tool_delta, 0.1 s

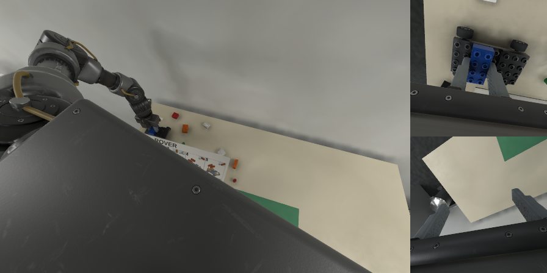R 568 282 -56, 0 100 0, -85 0 53, 110. L -286 779 464, 0 100 0, 96 0 -26, 30. Base. Head 32 62. Camera 831, 0 88 47, 100 0 0

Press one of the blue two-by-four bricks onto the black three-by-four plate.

R499501500 L500500499500500500486
